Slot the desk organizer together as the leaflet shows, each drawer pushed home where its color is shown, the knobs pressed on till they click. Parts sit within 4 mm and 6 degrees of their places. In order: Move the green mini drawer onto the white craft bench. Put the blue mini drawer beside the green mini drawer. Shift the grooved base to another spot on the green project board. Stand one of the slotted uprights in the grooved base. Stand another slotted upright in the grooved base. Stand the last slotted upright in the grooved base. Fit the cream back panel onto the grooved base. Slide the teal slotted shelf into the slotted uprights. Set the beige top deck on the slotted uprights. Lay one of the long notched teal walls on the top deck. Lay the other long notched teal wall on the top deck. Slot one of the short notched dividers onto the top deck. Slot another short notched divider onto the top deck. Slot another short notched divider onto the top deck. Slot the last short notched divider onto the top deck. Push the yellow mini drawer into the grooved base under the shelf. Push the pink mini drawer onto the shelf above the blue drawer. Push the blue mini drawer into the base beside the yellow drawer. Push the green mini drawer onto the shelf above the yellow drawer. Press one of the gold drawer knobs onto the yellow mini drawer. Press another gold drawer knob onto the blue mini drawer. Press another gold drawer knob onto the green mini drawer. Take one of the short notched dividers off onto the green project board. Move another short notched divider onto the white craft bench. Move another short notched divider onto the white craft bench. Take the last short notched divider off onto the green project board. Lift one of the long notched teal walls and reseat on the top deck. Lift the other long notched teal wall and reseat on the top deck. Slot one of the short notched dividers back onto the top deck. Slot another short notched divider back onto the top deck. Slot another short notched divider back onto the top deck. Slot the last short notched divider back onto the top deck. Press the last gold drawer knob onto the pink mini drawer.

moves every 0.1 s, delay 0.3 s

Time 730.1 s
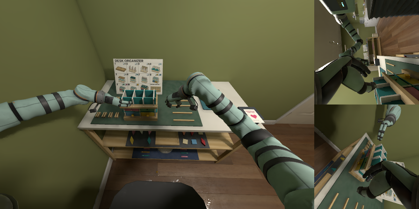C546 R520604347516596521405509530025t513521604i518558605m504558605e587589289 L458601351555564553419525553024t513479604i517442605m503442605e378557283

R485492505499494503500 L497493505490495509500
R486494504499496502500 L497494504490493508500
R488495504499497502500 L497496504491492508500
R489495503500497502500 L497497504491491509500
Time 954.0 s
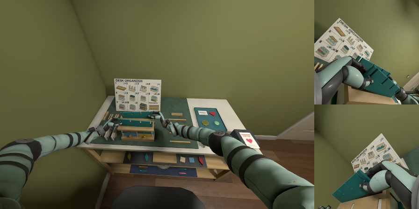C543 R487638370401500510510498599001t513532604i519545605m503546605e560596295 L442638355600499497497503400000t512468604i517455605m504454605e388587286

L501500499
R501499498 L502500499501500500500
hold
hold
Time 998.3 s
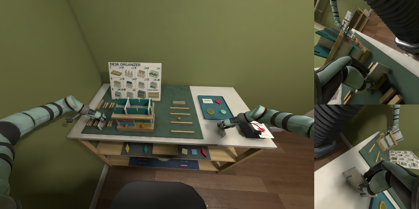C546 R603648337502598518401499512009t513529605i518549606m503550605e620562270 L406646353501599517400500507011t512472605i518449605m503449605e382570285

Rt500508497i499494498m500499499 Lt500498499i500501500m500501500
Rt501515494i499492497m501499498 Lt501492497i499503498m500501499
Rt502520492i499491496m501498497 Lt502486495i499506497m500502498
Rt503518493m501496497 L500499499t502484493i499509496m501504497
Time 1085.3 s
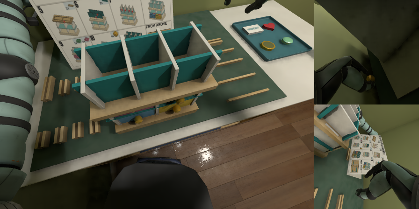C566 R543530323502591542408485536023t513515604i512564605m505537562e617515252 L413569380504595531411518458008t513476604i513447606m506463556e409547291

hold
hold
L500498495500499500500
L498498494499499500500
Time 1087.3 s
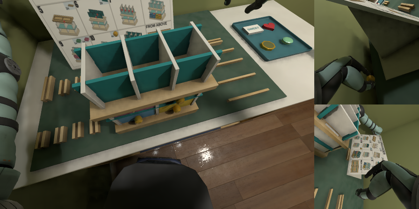C566 R543530323502591542408485536023t513515604i512564605m505537562e617515252 L400558371494599509424502436008t513476604i513447606m506463556e405542289

L491470492499486502500
L493468491501485502500
L495466492502485501500
L496465494502485501500i501506498m500500501
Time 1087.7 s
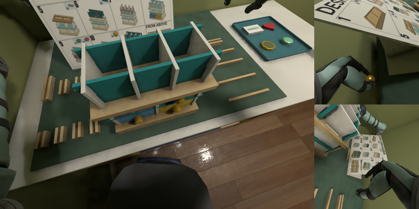C566 R543530323502591542408485536023t513515604i512564605m505537562e617515252 L395548368491600505436498423008t513476604i513447606m506463556e403538288

L497464495502486502500t501496499
L499465495503486502500i500505498
L501466494504486501500t501495499
L504467493504487501500i500504499
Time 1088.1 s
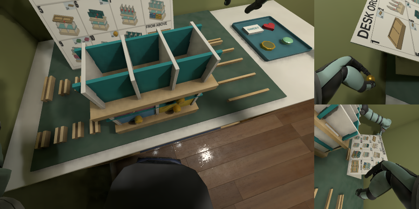C566 R543530323502591542408485536023t513515604i512564605m505537562e617515252 L392532366488599504458499409008t513476604i513448606m506463556e402533287

L506467494504488501500
L508468495505489500500
L511471495505491500500
L514475496504492500500
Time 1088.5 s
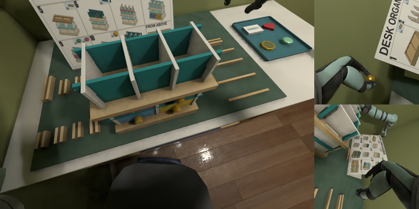C566 R543530323502591542408485536023t513515604i512564605m505537562e617515252 L392518364485599507478503403008t513476605i513448605m506463557e403526287

L515479497504493500500
L515481498504495499500
L515484498504496499500
L515488498503497499500
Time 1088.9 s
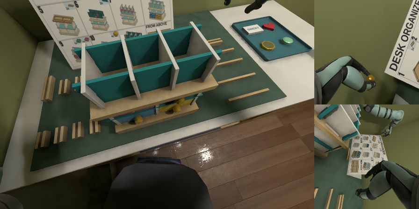C566 R543530323502591542408485536023t513515604i512564605m505537562e616515252 L397506363484598511492510401008t513476605i513448605m506463557e407520288

L514491498502498499500
L514492498502499499500t499495499i501505499
L512493498502500499500
L510494497502500499500
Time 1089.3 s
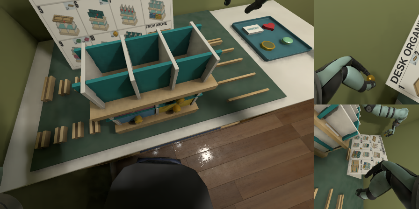C566 R543530323502591542408485536023t513515604i512564605m505537562e616515252 L404500363485598515498515401008t513476605i513448605m506463557e410518289

L509495497
L507496498
L506497498501500500500
L505498498
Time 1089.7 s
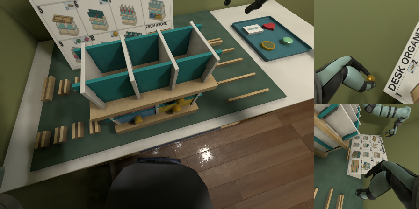C566 R543530323502591542408485536023t513515604i512564605m505537562e616515252 L409498363486597518498518402008t512476605i513448606m506463557e412518289

L504498499501500499500
L504497498
hold
hold
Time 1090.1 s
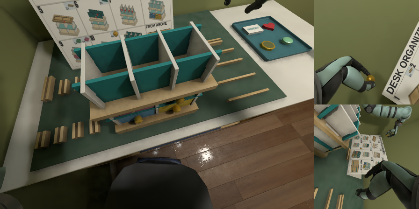C566 R543530323502591542408485536023t513515604i512564605m505537562e616515252 L411497363486597519499518402008t512476605i513448606m506463557e413518290

hold
hold
hold
L499499499
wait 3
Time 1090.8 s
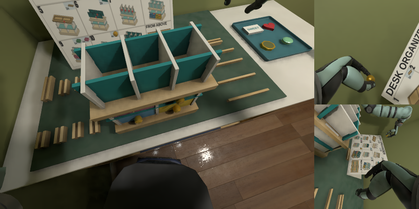C566 R543530323502591542408485536023t513515604i512564605m505537562e616515252 L412497363486597519499519402008t512476605i513448606m506463557e414518290

R499499499 L500500498
R499500499 Le497499499
hold
Re499496500 L500499498500500500500t501495499e498498498
Re499493499 Le498499498
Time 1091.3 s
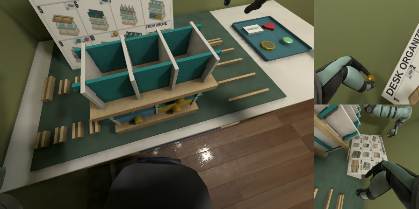C566 R543531323502591542408485536023t513515604i512564605m505537562e616515252 L412497363486597519499519402008t512476605i513448606m506463557e414518290

R501499499e499491498 Le498497497
Re499491499 Le498498496
Re499489499 L500500498e497496495
Re498488499 Le497496494
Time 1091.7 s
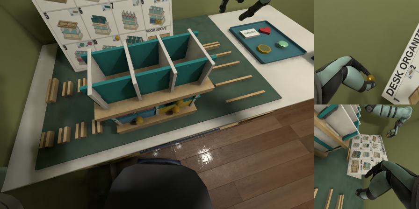C565 R543534325502591542408485536023t513515604i512564605m505537562e617516253 L412501365486597519499519402008t512476605i513448606m506463557e412520291

R499500499e498487499 Le497495494
Re497486499 Le497494493
R500500500e497485499 Le497493492
Re497484498 Le497491491
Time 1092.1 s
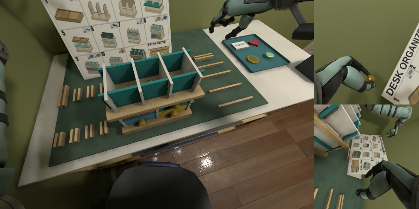C562 R543543330502591542408485536023t513515604i512564605m505537562e617520255 L412509370486597519498519402008t512476605i513448606m506463557e411528293

Re497485499 Le498491491
Re497485499 Le498490491
Re496486500 Le498490491
Re496487500 Le499490491
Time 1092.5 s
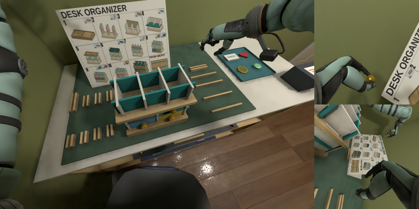C558 R544556337502591542408485536023t513515604i512564605m505537562e617526261 L413523378486597519498519402008t512476605i513448606m506463557e409538297

R500499499e496487500 Le500489491
Re496487500 Le500488491
Re495487500 Le500487491
Re495488500 Le501487491
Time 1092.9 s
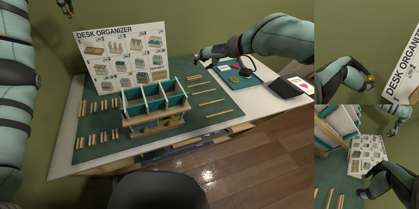C555 R544569344502591542408485536023t513515604i512564605m505537562e616531266 L413535385486597519498519402008t512476605i513448606m506463557e408545300

Re495488501 Le501487491
Re495488500 Le501486492
Re495489500 Le502486492
R500498499e495489501 L500498498e502486492
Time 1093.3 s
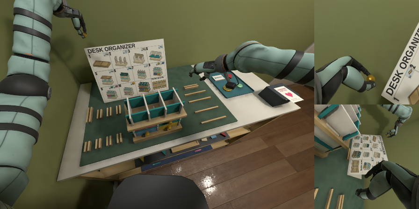C552 R545581350502591542408485536023t513515604i512564605m505537562e615537271 L414547392486597519498519402008t512476605i513448606m506463557e408553302

R500498498e495489500 Le502486493
Re495490501 Le502486493
R500498499e494491501 Le503486494
Re495493501 Le503488495
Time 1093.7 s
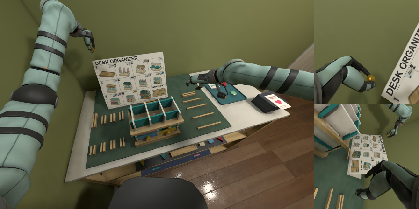C550 R545592356502591542408485536023t513515604i512564605m505537562e614543276 L414559397486597519498519402008t512476605i513448606m506463557e408558304

Re496495501 L500498498e503490496
Re496496501 Le503491497
R500497499 L500497499
Re497496501 Le502493499
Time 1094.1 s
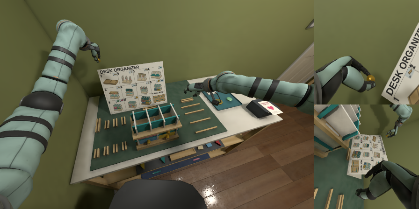C548 R546602360502591542408485536023t513515604i512564605m505537562e612548281 L415568402486597519498518402008t512476605i513448606m506463557e409562305

Re497496501 Le502493499
L500495498
R499497498
R499497498
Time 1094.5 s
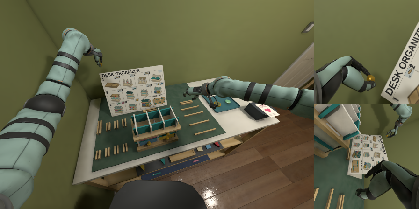C547 R546606362502591542408485536023t513515604i512564605m505537562e611550282 L415573404486597519498519402008t512476605i513448606m506463557e409564306

R500497499
hold
hold
hold
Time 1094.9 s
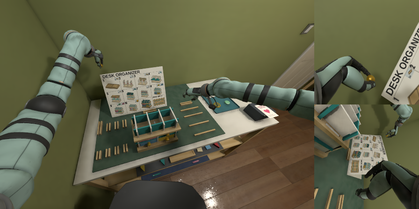C547 R546607362502591542408485536023t513515604i512564605m505537562e611550282 L415573404486597519498519402008t512476605i513448606m506463557e409564306

B499498502
L500498498 B495491506
B490480514
B486470521
B482460528
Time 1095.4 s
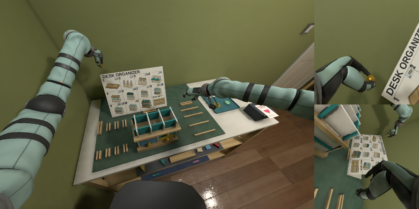C547 R546607362502591542408485536023t513515604i512564605m505537562e611550282 L415573404487597519498519402007t512476605i513448606m506463557e409564305

B478452533
B475447537
B473443539
B473442540
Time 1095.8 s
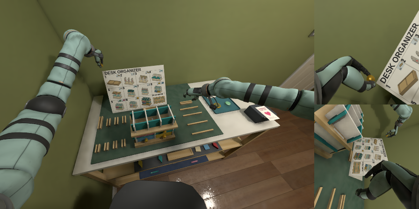C547 R547607362502591542408485537023t513515604i512564605m505537562e613550281 L416573403487597519498519402007t512476605i513448606m506463557e411564305

Lt502495499 B474443540
B476447537
B478453532
B482461527
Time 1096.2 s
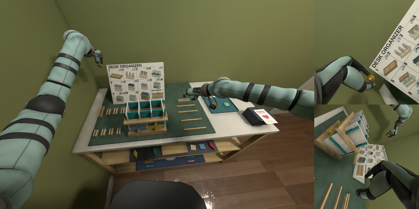C547 R546607363502591542408485536023t513515604i512564605m505537562e613550283 L415573404487597519498519402007t512476605i513448606m506463557e411564303

B486470521
B491480514
B496492506
hold
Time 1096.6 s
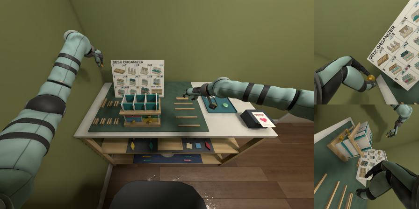C546 R545607363502591542408485536023t513515604i512564605m505537562e609550284 L415573404486597519498519402008t514476605i513448606m506463557e408564307

hold
hold
Lt499495499
hold
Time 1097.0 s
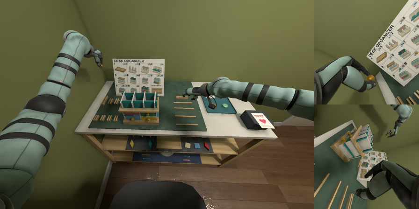C547 R545607363502591542408485536023t513515604i512564605m505537562e610550283 L414573404486597519498519402008t514476605i513448606m506463557e408564306

hold
hold
hold
L500500495501501501500
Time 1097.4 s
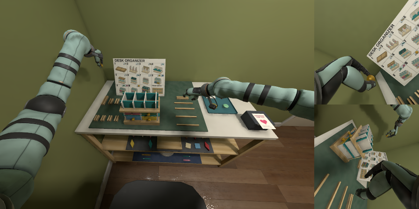C547 R546607362502591542408485536023t513515604i512564605m505537562e611550282 L415573404486597519498519402007t513476605i513448606m506463557e409564306

L502500490503502503500
L502501487503503503500
L503501487503503503500
L503502487503503504500
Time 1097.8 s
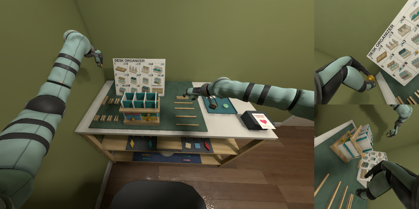C547 R546607362502591542408485536023t513515604i512564605m505537562e611550282 L415573403486597519497519402007t513476605i513448606m506463557e408565305

L502502486503503504500
L503503485504503504500t501494498i501506498
L504504484504504504500t501493498i501507498m500500499
L504504483504504504500t501492498i501508498m500499498
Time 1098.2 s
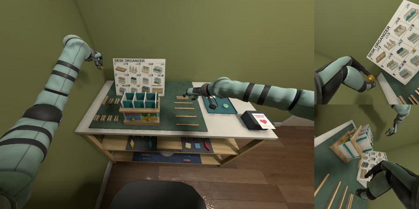C547 R546607363502591542408485536023t513515604i512564605m505537562e611550282 L416574398481595525492524403007t513476605i513448606m506463557e404571301

L503504482505504505500t501491498
L504505480505505505500t501490498i501509497m500500498
L504506479505505505500i501510497m500500498
L504507478505505506500
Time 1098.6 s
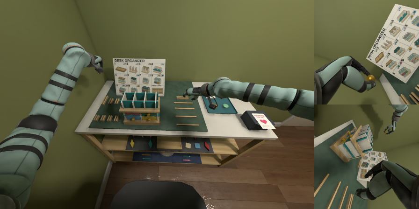C547 R546607362502591542408485536023t513515604i512564605m505537562e611550282 L417576392477592533485530406007t513475604i513448605m506463556e398578296

L505509477506506507500t501490497
L506511475507506508500
L507511475507507508500
L507512474507507508500
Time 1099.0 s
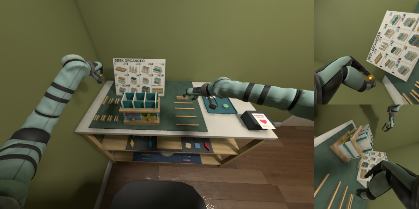C547 R546607363502591542408485536023t513515604i512564605m505537562e611550282 L419579384472586542475536410007t513475605i513449605m506463553e392584288

L507514473508507508500
L508515473508508509500
L509516473509508510500
L509518472509508510500
